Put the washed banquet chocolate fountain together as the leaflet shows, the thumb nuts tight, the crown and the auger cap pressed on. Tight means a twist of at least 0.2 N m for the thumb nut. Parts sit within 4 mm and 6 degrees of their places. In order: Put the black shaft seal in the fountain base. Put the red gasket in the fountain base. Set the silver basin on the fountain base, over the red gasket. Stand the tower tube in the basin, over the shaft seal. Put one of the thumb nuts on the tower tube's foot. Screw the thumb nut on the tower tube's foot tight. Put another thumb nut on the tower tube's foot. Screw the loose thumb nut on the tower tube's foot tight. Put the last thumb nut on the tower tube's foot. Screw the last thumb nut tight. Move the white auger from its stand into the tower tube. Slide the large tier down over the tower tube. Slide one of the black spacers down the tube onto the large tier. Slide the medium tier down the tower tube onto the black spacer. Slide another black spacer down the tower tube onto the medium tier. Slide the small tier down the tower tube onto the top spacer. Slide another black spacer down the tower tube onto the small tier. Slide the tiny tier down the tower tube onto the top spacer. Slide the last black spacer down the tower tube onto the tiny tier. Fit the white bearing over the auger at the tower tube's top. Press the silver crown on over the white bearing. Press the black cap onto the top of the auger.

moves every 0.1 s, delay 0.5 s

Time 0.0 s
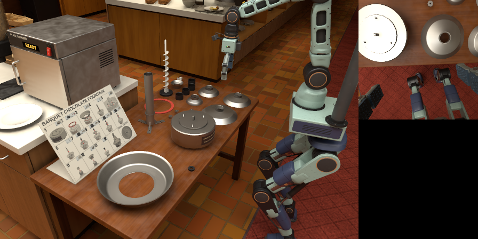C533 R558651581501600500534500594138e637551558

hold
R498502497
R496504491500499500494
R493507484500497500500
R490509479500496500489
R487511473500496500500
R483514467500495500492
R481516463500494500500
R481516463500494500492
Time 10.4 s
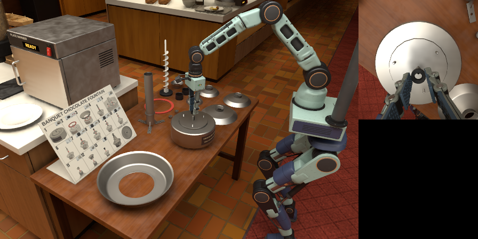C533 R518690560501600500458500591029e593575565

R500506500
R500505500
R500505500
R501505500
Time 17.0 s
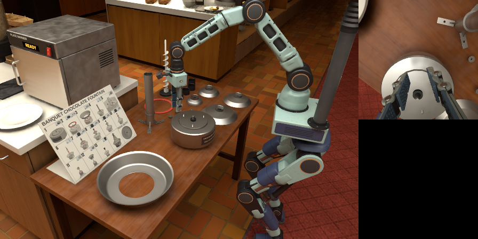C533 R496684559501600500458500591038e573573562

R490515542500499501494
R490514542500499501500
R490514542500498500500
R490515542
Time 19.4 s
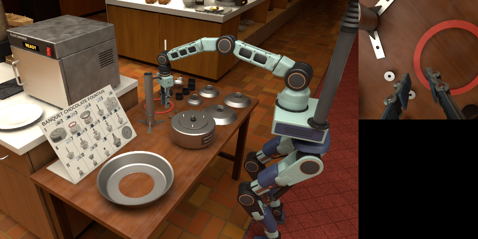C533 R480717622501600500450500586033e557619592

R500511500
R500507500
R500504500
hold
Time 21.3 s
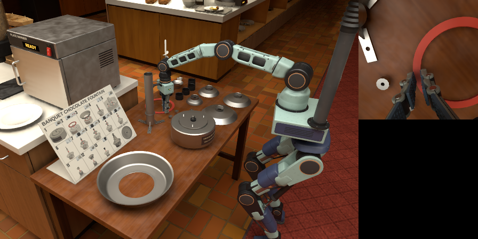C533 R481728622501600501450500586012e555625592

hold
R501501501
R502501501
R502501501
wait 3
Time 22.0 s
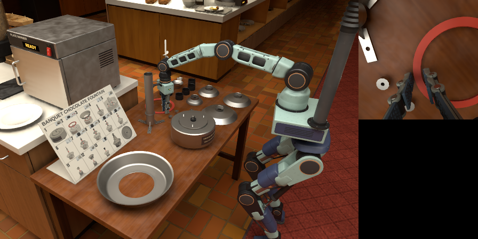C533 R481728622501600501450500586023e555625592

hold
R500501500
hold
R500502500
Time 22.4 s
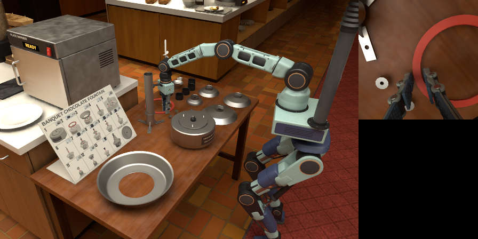C533 R481728623501600501450500586023e556625592

hold
hold
R500500500
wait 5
R501500500500500500484
hold
R500500500
hold
hold
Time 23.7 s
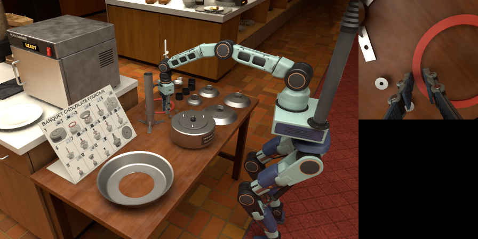C533 R481729623501600501450500586023e556625592

hold
hold
hold
R500497500
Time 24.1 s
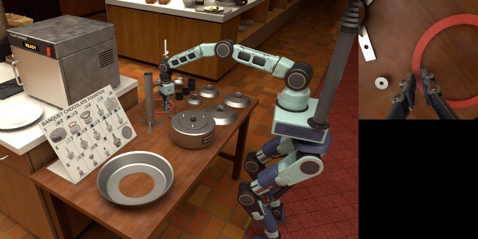C533 R481729623501600501450500587013e556625592

R500494500
R500491500
R501489500
R502485499
R504480497
R507477496499500499500
R510474494
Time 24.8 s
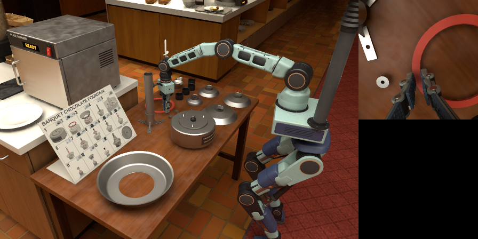C533 R482727623501600500450500586013e556623592

R513472492
R515470490
R515470490
R515471489
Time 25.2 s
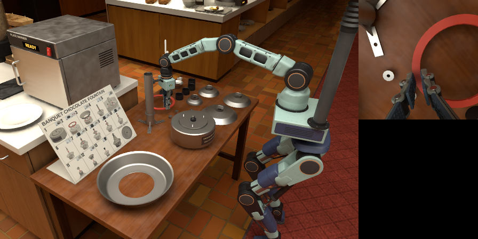C533 R483719621501600500450500586013e558615592

R515474486
R516478482
R517483478
R517487474
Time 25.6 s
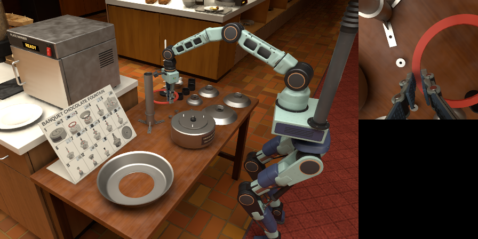C533 R489706618501600500450500587013e564600590

R516491470
R517494466
R518496465
R517497466
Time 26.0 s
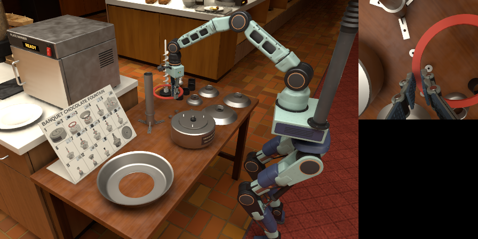C533 R496696610501600500450501587013e570587586

R517497465
R518497465
R518496466
R518496466
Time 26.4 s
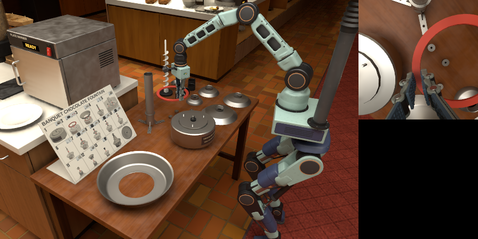C533 R504693596501600500450501586013e575577579

R518497465
R518497465
R518497466
R516498467
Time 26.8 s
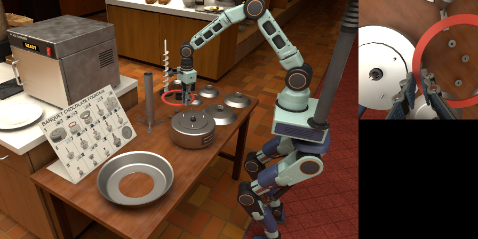C533 R511692581501600500450501586013e581570572

R515500469
R514501470
R513502472
R512503474500499500500
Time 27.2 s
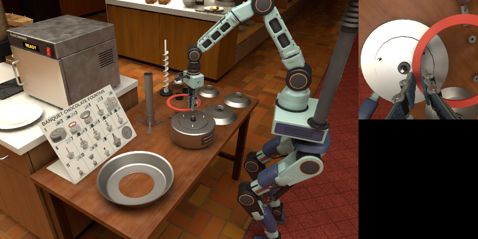C533 R519691565501600500450501587013e586565565

R509504478
R508504482
R506503486
R504502490
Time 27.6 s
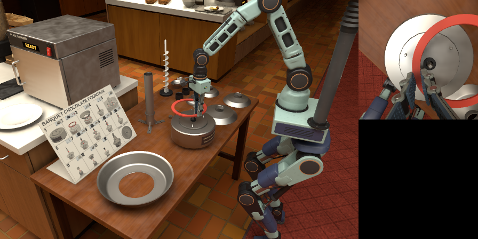C533 R525691552501600500450501587013e588562559

hold
hold
hold
R500502500
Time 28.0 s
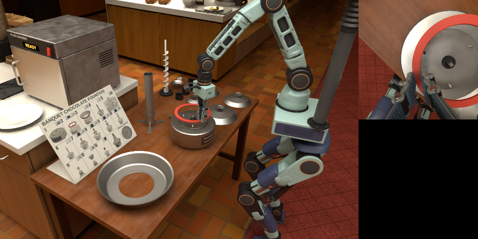C533 R529693544501600500449501586013e589561556

R501505500
R501508500
R500510500501501501500
R500511500
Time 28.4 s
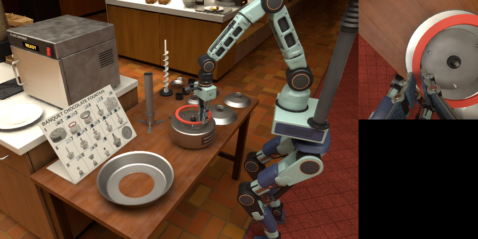C533 R529693543501600500449501586013e589561555

R500510500
R500508500
R500506500
hold
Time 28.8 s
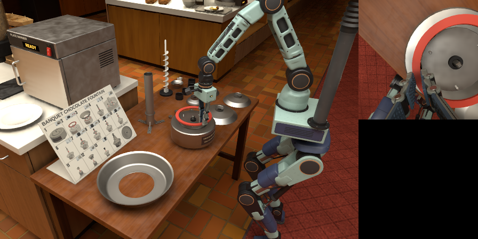C533 R529696543501600500450500586013e587562555

R500501500
hold
hold
R500501500
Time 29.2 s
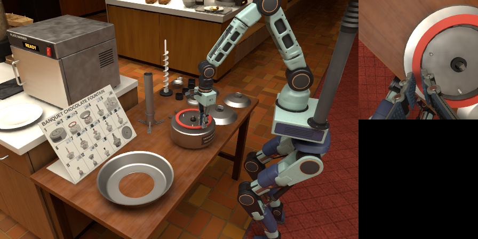C533 R529700543501600500450500587013e585564555

R500502500
R500502500
R500502500
R500503500
R500503500
R500502500
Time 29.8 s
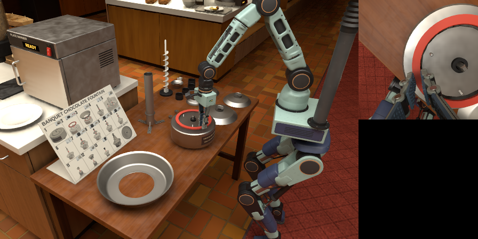C533 R529701543501600500450500587013e584564555

R500500500
hold
hold
hold
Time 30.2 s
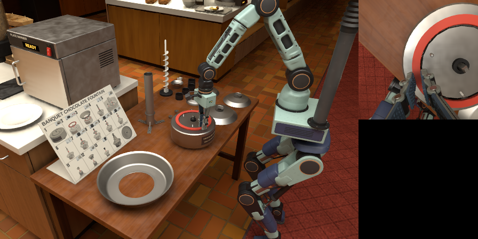C533 R529702543501600501450500587013e583565555

hold
hold
R500500500500500500515
R500500500500500500513
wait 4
R500496500
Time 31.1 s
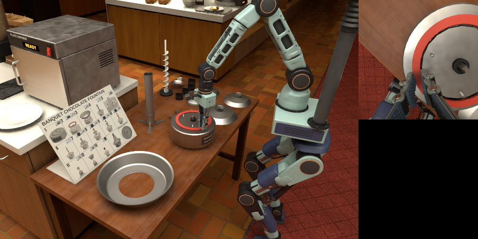C533 R529702542501600500450500587019e583564555

R500490500500500500504
R500484500
R500480500500500500504
R500478500
R500479500
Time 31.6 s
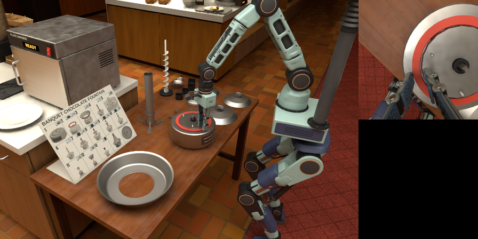C533 R529702543501600501450500587026e584564555

R499482500
R499487500
R500494500
R500498500500500500505
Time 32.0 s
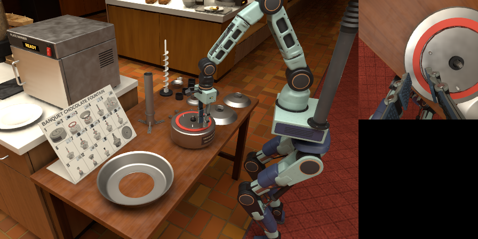C533 R529694543500600501450500587032e590561555

hold
hold
R500501500500500500497
hold
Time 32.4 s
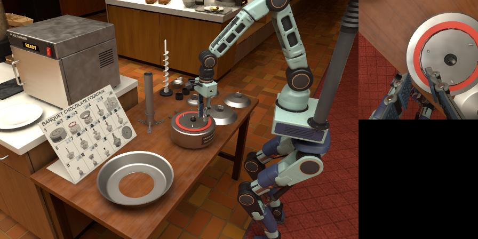C533 R529687543501600501450500587032e593559555

hold
hold
R497501498498502500500
R493503495497505500500
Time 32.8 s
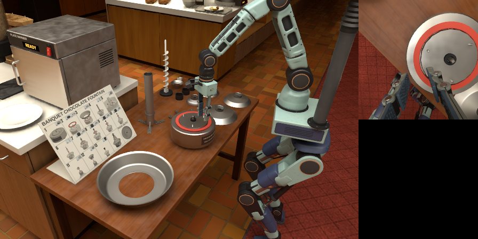C533 R529687543500600501450500587037e593559555

R489505493496508500500
R485506490494510500497
R481507488492512500500
R478508486491515500497
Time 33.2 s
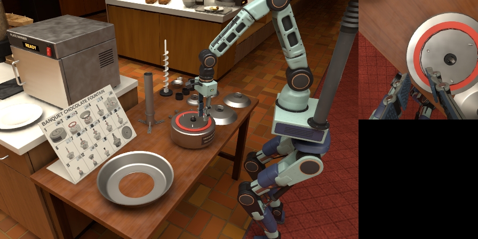C533 R529687542500600500450500587034e593559555

R477509485491516500500
R477509486491516500500
R477508486491516500500
R477508486490515500500
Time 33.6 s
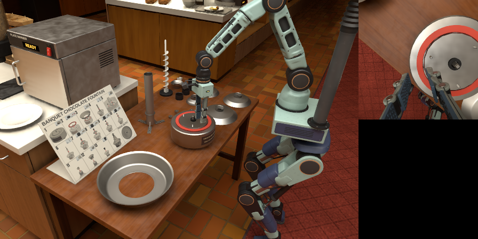C533 R524689539500600493462507592031e587562557

R477509485490515500500
R477509485491516501497
R477509485491516501500
R477508485491516500496
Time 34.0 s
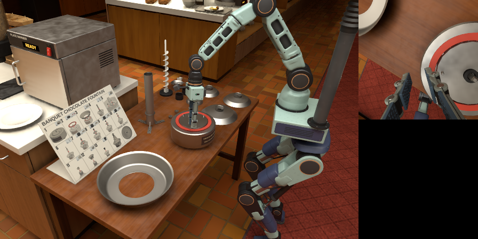C533 R513693533498598480485520597030e579568559

R476509486490516500500
R477509485490515501500
R478509486491515501500
R479510487492514500500
